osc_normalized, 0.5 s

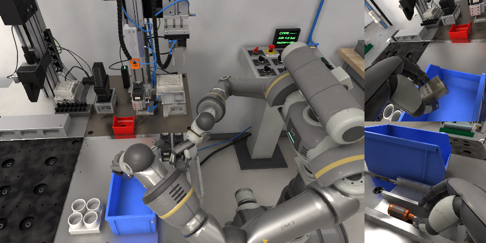R 526 -63 36, 0 56 -83, 100 0 0, 18, tips 14 24 104, 20 56 105, 5 53 102, -9 34 53, -18 33 48. L 686 33 177, -13 -16 -98, -78 62 0, 28, tips 12 -18 104, 18 -59 105, 4 -59 105, -11 -59 102, -23 -54 92. Camera 562 535 836, -5 -73 -68, -100 6 0

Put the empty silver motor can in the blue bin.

[0.047, -0.091, 0.289, -0.042, 0.003, -0.030, 0.48, -0.006, 0.004, 0.000, 0.000, 0.000, 0.000, 0.008, -0.034, 0.005, 0.001, -0.002, 0.012, -0.002, -0.001, 0.007, -0.012, 0.006, -0.130, 0.000, 0.001, 0.013, 0.67, 0.000, 0.000, 0.000, 0.000, 0.000, 0.000, 0.000, 0.000, 0.000, 0.000, 0.000, 0.000, 0.000, 0.000, 0.000]
